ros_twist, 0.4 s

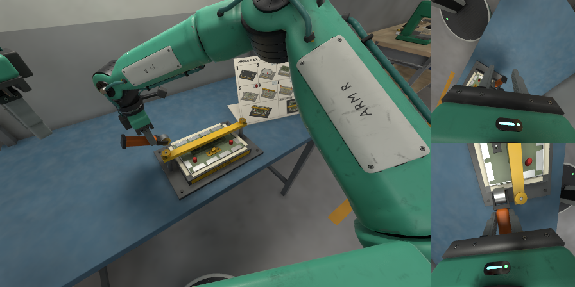R 577 127 1006, 5 -13 -99, -92 -39 1, 27. L 424 264 1202, 0 0 -100, 66 76 0, 41. Base. Head -10 45. Camera 135 -10 1396, 69 -13 -71, -17 -98 0

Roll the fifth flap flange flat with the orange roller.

right_twist: {linear: {x: 0.005, y: 0.000, z: -0.122}, angular: {x: -0.18, y: -0.08, z: 0.01}}
right_gripper: {position: 0.000}
left_twist: {linear: {x: 0.000, y: -0.001, z: 0.000}, angular: {x: 0.00, y: 0.00, z: 0.00}}
left_gripper: {position: 0.041}
cmd_vel: {linear: {x: 0.000, y: 0.000}, angular: {z: 0.000}}
head: {pan: 0.00, tilt: 0.00}
